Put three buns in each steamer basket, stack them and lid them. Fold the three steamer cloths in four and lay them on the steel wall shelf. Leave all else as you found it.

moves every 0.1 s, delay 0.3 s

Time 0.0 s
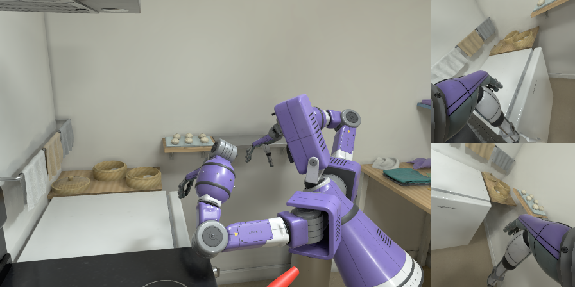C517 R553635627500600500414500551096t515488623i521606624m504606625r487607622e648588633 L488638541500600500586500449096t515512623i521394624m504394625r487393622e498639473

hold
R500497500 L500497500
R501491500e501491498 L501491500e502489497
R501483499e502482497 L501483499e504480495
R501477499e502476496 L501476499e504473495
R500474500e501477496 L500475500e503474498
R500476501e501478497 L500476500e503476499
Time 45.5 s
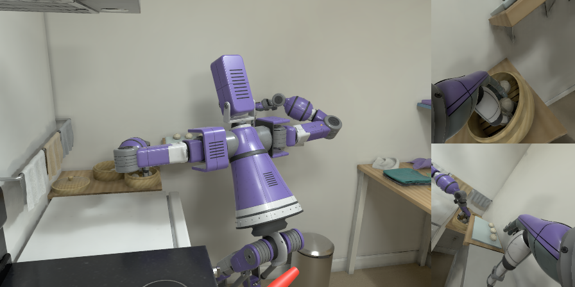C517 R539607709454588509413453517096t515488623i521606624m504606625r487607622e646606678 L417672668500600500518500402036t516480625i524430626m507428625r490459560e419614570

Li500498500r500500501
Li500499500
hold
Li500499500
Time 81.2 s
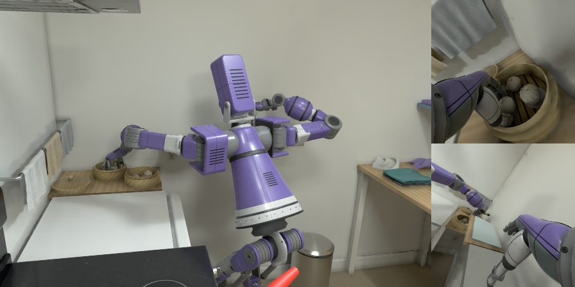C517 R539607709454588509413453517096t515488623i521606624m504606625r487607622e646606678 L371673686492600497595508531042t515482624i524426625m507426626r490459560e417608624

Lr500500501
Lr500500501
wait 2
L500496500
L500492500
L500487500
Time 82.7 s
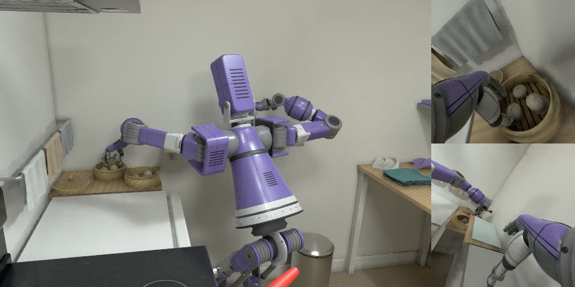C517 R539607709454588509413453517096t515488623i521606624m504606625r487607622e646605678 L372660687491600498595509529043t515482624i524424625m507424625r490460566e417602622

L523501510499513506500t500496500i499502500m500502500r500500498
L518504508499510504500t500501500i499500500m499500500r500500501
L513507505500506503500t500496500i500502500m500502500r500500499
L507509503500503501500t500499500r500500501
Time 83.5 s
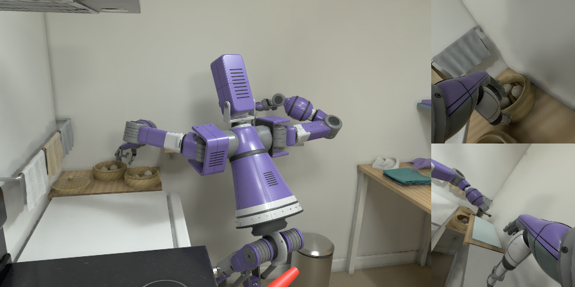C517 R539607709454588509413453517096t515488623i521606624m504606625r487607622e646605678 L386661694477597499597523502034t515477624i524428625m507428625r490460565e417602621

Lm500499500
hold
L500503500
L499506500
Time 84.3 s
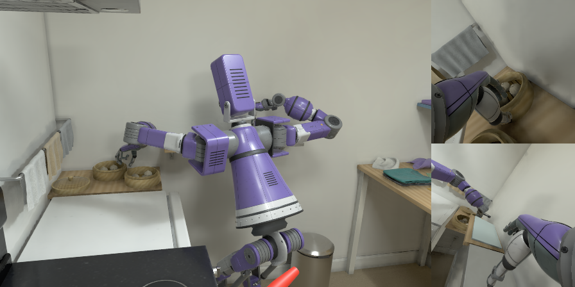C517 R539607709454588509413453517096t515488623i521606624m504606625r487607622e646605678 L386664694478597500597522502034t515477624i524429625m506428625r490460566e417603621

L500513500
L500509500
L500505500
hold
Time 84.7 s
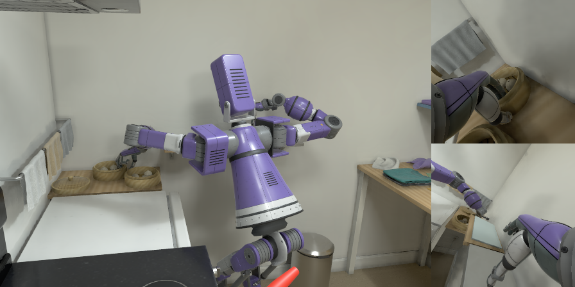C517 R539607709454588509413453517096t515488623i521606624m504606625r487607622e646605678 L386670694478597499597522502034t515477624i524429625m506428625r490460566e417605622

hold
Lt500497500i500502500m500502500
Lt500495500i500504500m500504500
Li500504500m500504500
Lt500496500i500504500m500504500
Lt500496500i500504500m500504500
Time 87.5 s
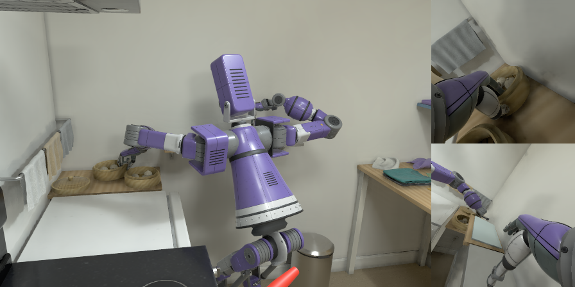C517 R539607709454588509413453517096t515488623i521606624m504606625r487607622e646605678 L386670694478597500597522502006t516462623i524441625m508440625r490459557e417606622

L499478500
L500479500500499501500e501489499
Re500501500 L500479500e501488499
L500483500500500501500
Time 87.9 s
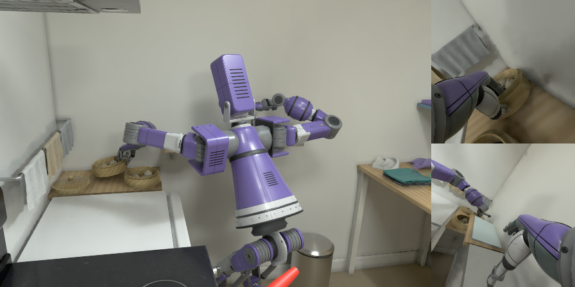C517 R539607709454588509413453517096t515488623i521606624m504606625r487607622e646605678 L386661693478598500598522502006t515461623i523440626m506440626r490458556e416603621

L501489499
L501492500
hold
L500499500
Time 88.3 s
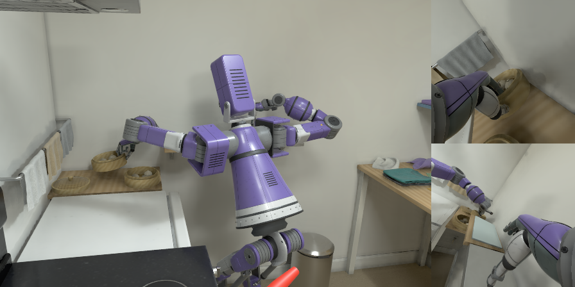C517 R539607709454588509413453517096t515488623i521606624m504606625r487607622e646606678 L386654693478597499597522503006t515461623i523440626m506440626r490458556e417599620

Lt504473488m499517491
hold
L501499498500501502500
L503499495500503502500
L504499492500506503500
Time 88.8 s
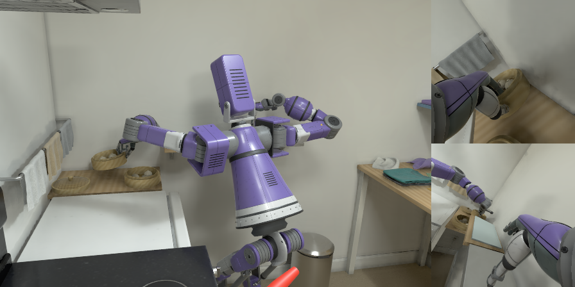C517 R539607709454588509413453517096t515488623i521606624m504606625r487607622e646606678 L386653693478597499597522503006t515461623i523440626m505440626r490458556e417598619

L505498489500508504500
L506498486500509505500
L507497484500510505500
L507498483500511506500
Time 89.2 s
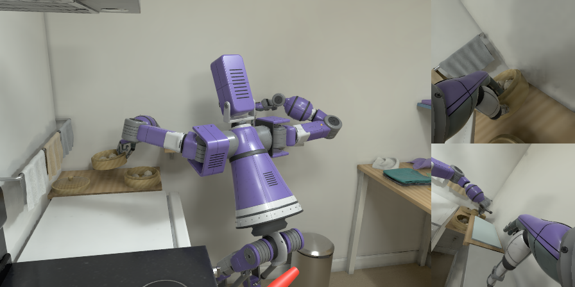C517 R539607709454588509413453517096t515488623i521606624m504606625r487607622e646605678 L387653692476597500597524498006t515462624i523440626m504441626r490458556e416598617

L507497482500512506500
L508497483500512505500
L508497484500512504500
L508498485500512503500
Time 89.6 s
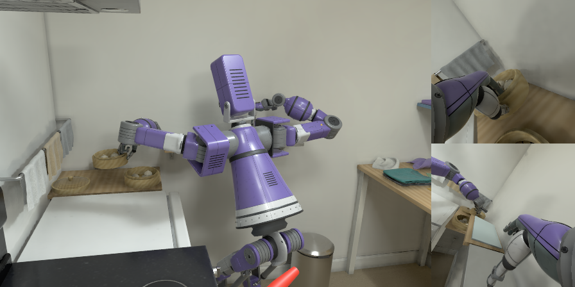C517 R539607709454588509413453517096t515488623i521606624m504606625r487607622e646606678 L389652686469595504594531485006t515462624i523440626m504441626r490458556e414598606

L507498485500512501500t503473487i498518492r500499500
L507500484500512500500
L507500484500513501500
L507500484500513501500
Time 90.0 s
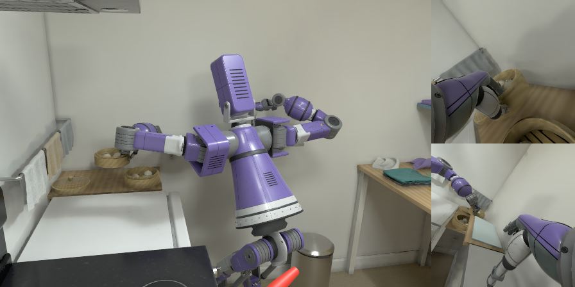C517 R539607709454588509413453517096t515488623i521606624m504606625r487607622e646606678 L393651679465593510588536468006t515462624i523440626m504441626r490458556e414601594

L507499484501513500500
L507499484501513500500
L507499485500513500500
L507500485500513500500
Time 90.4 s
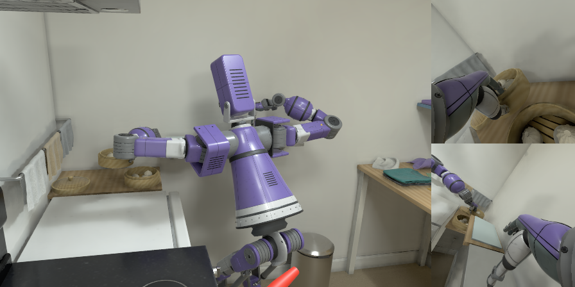C517 R539607709454588509413453517096t515488623i521606624m504606625r487607622e646606678 L396651673467593516580537453006t515462624i525441625m504441626r490457556e416605580

L507500485500513500500
L506499485501512501500
L507499486501513500500
L509500487500513500500
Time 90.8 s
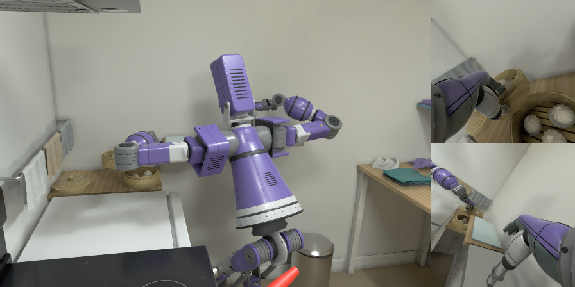C517 R539607709454588509413453517096t515488623i521606624m504606625r487607622e646606678 L399651667471593522570536439006t515462624i525441625m504441626r490457556e420611566

L512500487500513500500
L515500488501513500500
L516501489501513500500
L517502489500513500500
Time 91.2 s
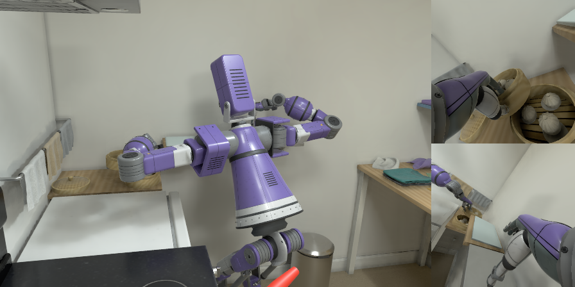C517 R539607709454588509413453517096t515488623i521606624m504606625r487607622e646606678 L403651661475593526558536427006t515462624i525441625m504441626r490457556e427616555

L517502490500512500500
L516502491500512500500
L515502491501512500500
L512504493501510500500
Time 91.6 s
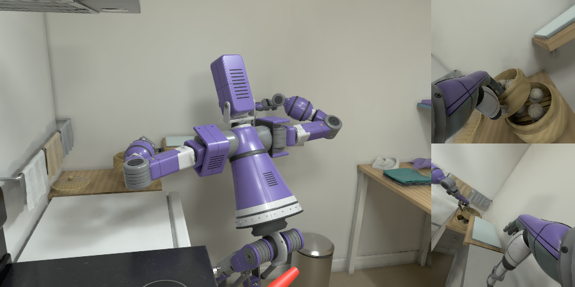C517 R539607709454588509413453517096t515488623i521606624m504606625r487607622e646606678 L409652657481593531543536417006t515462624i525441625m504441626r490457556e433619547

L509506495501506500500
L505508497
L502508499t503473488i495518492m501517490
L500506500
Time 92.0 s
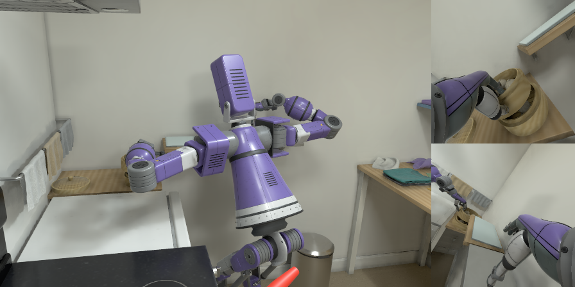C517 R539607709454588509413453517096t515488623i521606624m504606625r487607622e646605678 L416653654485593533529536412006t515463624i525442625m504441626r490457556e438620542

L500502500
hold
hold
L502500500
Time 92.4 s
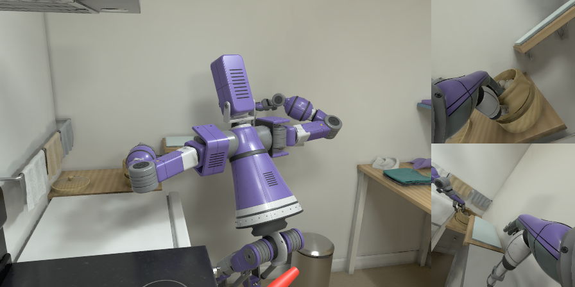C517 R539607709454588509413453517096t515488623i521606624m504606625r487607622e646605678 L417656653486593534527536411006t514462624i521441625m504441625r490457556e439620541

L504501500
L505502500
L504502500
L503502500
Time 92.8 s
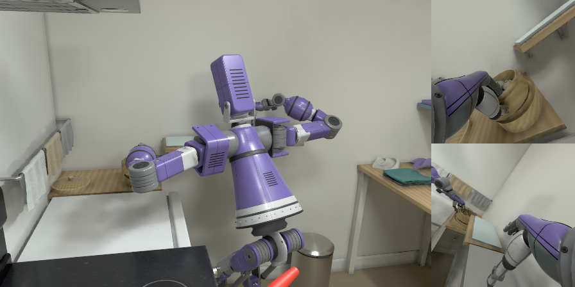C517 R539607709454588509413453517096t515488623i521606624m504606625r487607622e646605678 L417656653487593534528536411006t514462624i521441625m504441625r490457556e439620541

L502502500
hold
hold
hold
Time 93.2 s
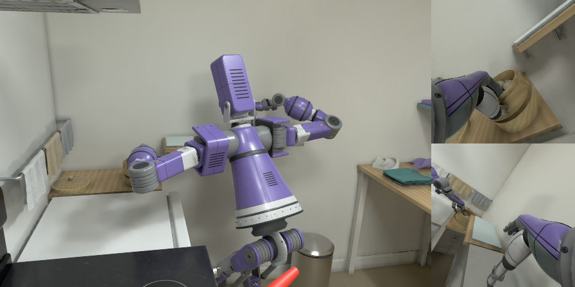C517 R539607709454588509413453517096t515488623i521606624m504606625r487607622e646605678 L419658653486593534528536411006t514462624i521441625m504441625r490457556e440620541

L501500500
L503500500t502473488
L504501500
L503501500
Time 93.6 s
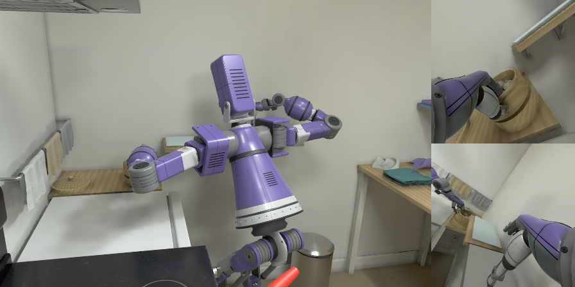C517 R539607709454588509413453517096t515488623i521606624m504606625r487607622e646605678 L419658653486593534528536411006t514462624i521441625m504441625r490457556e440620541

L502502500
L501503500
L501504499e502504500
L500504499e502504500
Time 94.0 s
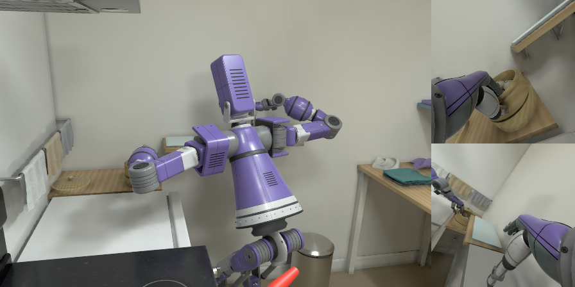C517 R539607709454588509413453517096t515488623i521606624m504606625r487607622e646605678 L420659653486593534528536411006t514462624i521441625m504441625r490457556e440620541

L500504500e501503500
L500504500e500500500
L500503500e500500500
L500499500
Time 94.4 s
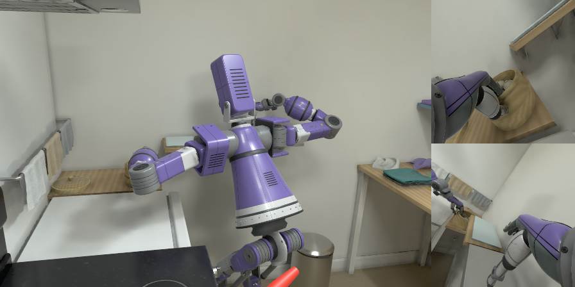C517 R539607709454588509413453517096t515488623i521606624m504606625r487607622e646605678 L421660653486593534528536411006t514462624i521441625m504441625r490457556e440621541

L500499500t501474488
hold
hold
hold
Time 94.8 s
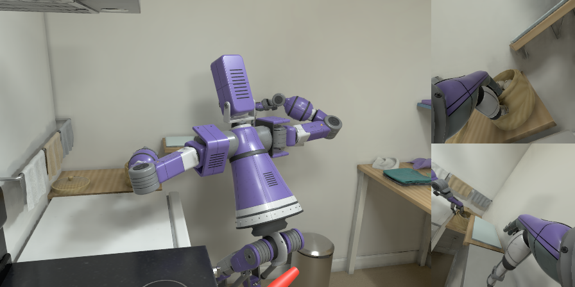C517 R539607709454588509413453517096t515488623i521606624m504606625r487607622e646606678 L421661653486593534528536411006t514462624i521441625m504441625r490457556e440621541

hold
L500500500t501484494i500511496m501510495
L500500500500501500500t500497499i500502499m500502499
Lt500501500i500499500m500499500
L500500500500500500500t500501500i499499500m500499500
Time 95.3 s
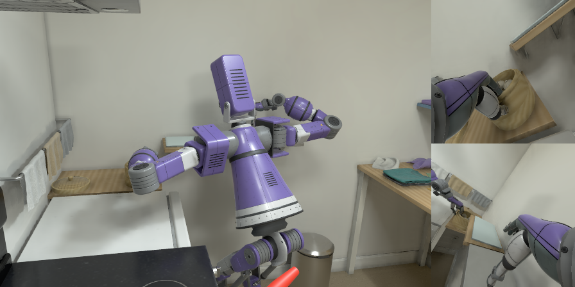C517 R539607709454588509413453517096t515488623i521606624m504606625r487607622e646606678 L421661653486593534528536411007t513463623i521441625m504441625r490457556e440621541

Lt500502500i499499500m500499500
Lt500502500i499498500m500498500
Lt500509500i501493499m500492499r500501503
Lt501511501i502491500m501491500r500501505
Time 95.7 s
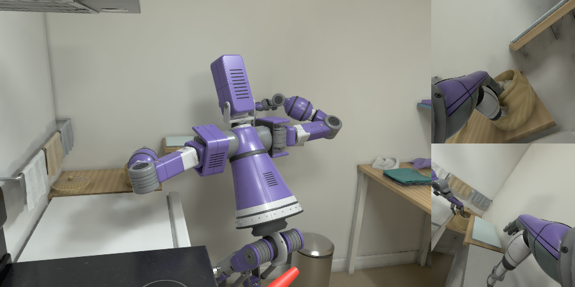C517 R539607709454588509413453517096t515488623i521606624m504606625r487607622e646606678 L421661653487593534527536411011t513465624i520438626m504439626r490457556e440621541

Lt501508501i503495500m502494500r500501505
Lr500501505
Lt501501500r500501504
Li501500500r500502504
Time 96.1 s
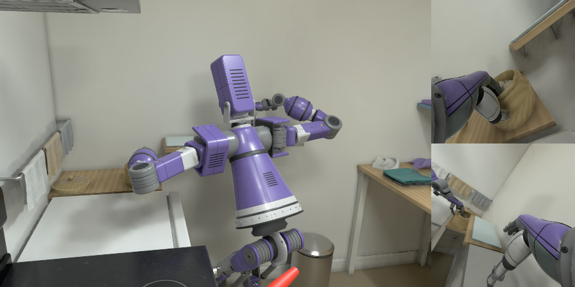C517 R539607709454588509413453517096t515488623i521606624m504606625r487607622e646606678 L421661653487593534527536411028t514474624i521431625m505431625r490458560e440621541

hold
hold
L500494500
L500487500
L499478499
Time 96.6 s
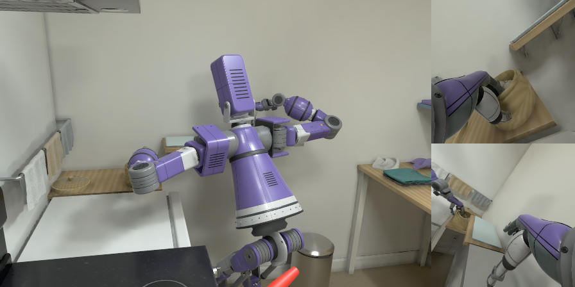C517 R539607709454588509413453517096t515488623i521606624m504606625r487607622e646606678 L421661653487593534527536411030t515475624i523431625m506430625r490460565e440621541

L496472499500499500500
L487473499499495499500e497499502
L477478499499491498500t500501500i500499500m500499500e494500506
L467488498498487498500e492499508
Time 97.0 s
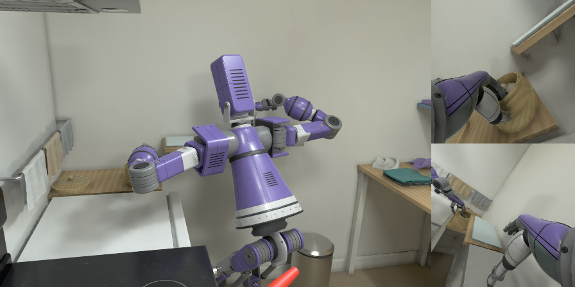C517 R539607709454588509413453517096t515488623i521606624m504606625r487607622e646606678 L421656653487593534527536411030t515476624i524431625m506430625r490460566e440620541

L461497496497484497500t500502500i500498500m500499500e491498509
L459499496497483498500i500499500e490497510
L458500495497482498500i500499500m500499500
L458500495497482498500t500501500
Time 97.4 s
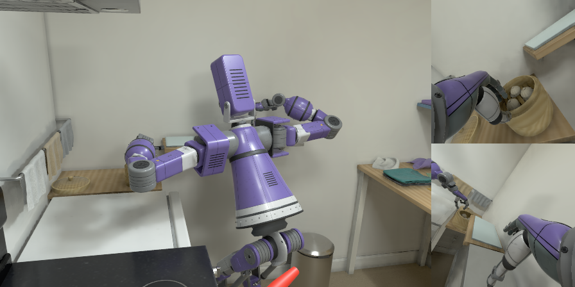C517 R539607709454588509413453517096t515488623i521606624m504606625r487607622e646606678 L412647652485594530538534414031t515476624i524430625m506430625r490460566e438619542

L458500496497482498500t500501500i500499500m500498500
L459501497497483498500
L461503499497483498500
L461508502498482498500
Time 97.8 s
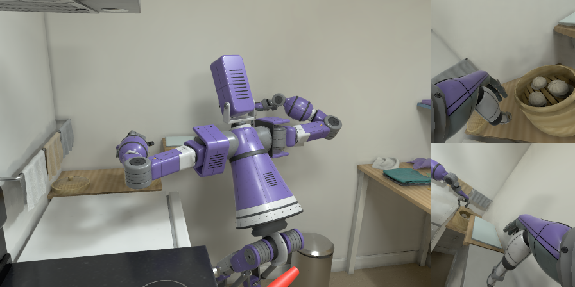C517 R539607709454588509413453517096t515488623i521606624m504606625r487607622e646606678 L395647649483596523560529425034t515478624i524429625m506429625r490460566e433617547

L460513505498482498500
L460517506498483498500
L459517507498483498500
L459519507499482498500e485491532
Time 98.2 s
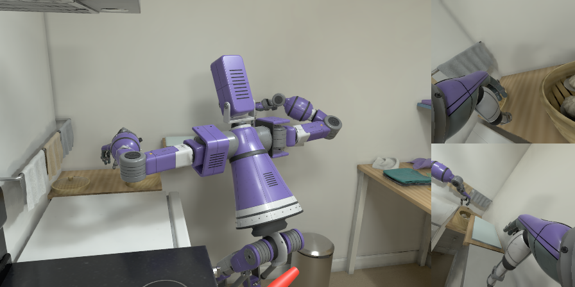C517 R539607709454588509413453517096t515488623i521606624m504606625r487607622e646606678 L378648648482597515578523441035t515478624i524428625m506427626r490460566e427614554

L459519507499483499500e486491534
L457518507498484498500e487492537
L459516506498486497500e488494538
L462511505499489498500e491495536
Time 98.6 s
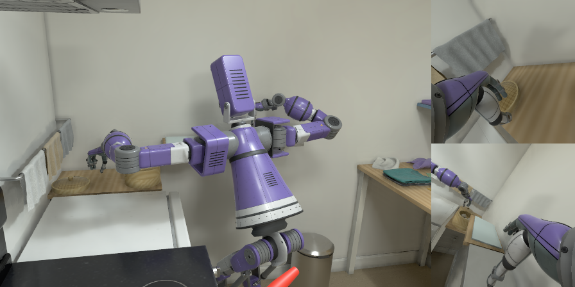C517 R539607709454588509413453517096t515488623i521606624m504606625r487607622e646606678 L361655650483598508591519462035t515478624i524428625m506427626r490460566e420611566

L468506504499492498500
L475504502499494498500
L482503502500496499500
L490502501
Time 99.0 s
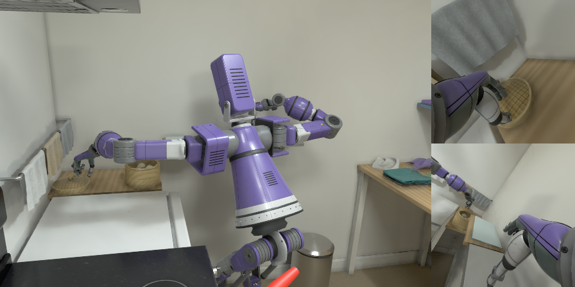C517 R539607709454588509413453517096t515488623i521606624m504606625r487607622e646605678 L344662651486599503597514481036t515478624i524428625m506427626r490460566e415608581

hold
hold
hold
L497500501
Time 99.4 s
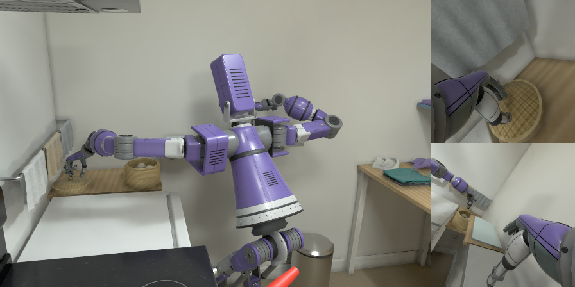C517 R539607709454588509413453517096t515488623i521606624m504606625r487607622e646605678 L336663652489599502598512487036t515478624i524428625m506427626r490460566e414608589

L494500501500500499500
L491500502
L488500502499500499500
L486501502499500499500
